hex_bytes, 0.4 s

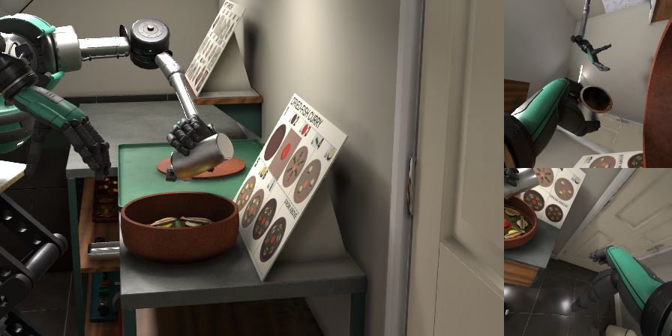R -289 335 1197, 1 100 0, 100 -1 -9, 96, tips 15 -12 123, 21 106 124, 4 106 125, -13 107 122, -28 104 102. L -104 391 1482, 41 19 -89, 64 64 43, 49, tips 17 -14 125, 20 -77 126, 3 -78 125, -12 -74 121, -28 -84 109. Base. Camera 582, 0 27 96, 100 0 0

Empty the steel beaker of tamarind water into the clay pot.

800800800800800800000800800800800800800800800800800800800800800800800800800800800800A59800800800800800800800800800800800800800800800800800800
